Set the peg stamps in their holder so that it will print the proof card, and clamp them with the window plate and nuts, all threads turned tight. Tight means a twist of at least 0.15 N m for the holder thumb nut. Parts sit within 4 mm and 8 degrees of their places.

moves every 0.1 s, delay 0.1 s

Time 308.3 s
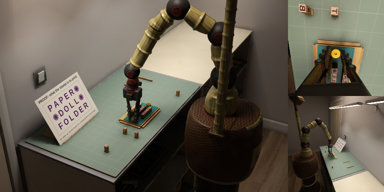C530 R487809734500600500408500540023e542653722

R500499500501563501500
R500499500500563501500
R500499500500563501500
R500499500500563501500
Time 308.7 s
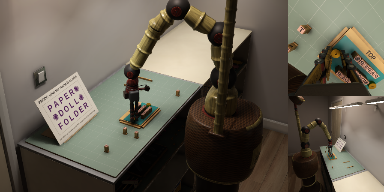C530 R487809734501600500483500599023e542653722

R500499500501563501500
R500499501501563501500
R500499501501563500500
R500499501500563500500
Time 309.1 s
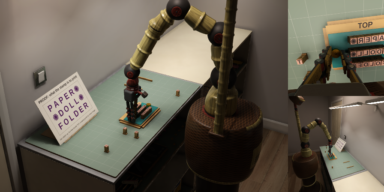C530 R487810734500600500565500576023e542653722

R500499501501563501500
R500499501501563501500
R500499501501563500500
R500499501500563500500
